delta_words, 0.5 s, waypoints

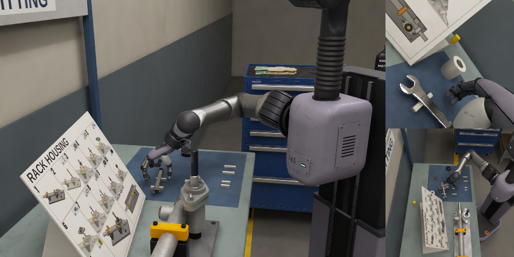R -114 546 1169, 0 100 0, -100 0 5, 53, tips 13 7 104, 20 74 106, 5 70 105, -8 34 55. Base. Camera 572, 0 31 95, 100 1 0

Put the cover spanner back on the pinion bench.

R left 1 down 12 close 28t500514500i500483500m500487500r500500500 B500500500
